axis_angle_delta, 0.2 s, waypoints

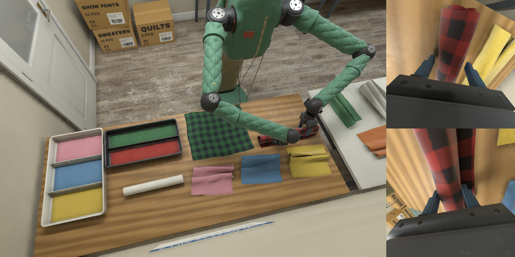R 759 28 37, -37 0 -93, 93 1 -37, 52. L 750 247 40, 35 1 -94, 94 1 35, 72. Base. Camera 1163 -615 1272, -42 9 -90, 20 98 1

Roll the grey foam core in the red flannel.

right position: 0.3 0.0 -0.1; rotation: -0.03 1.00 0.00 8.3; gripper: 4.7
left position: 0.2 -0.1 -0.2; rotation: -0.02 -1.00 0.00 8.6
base: 0.0 0.0 0.0
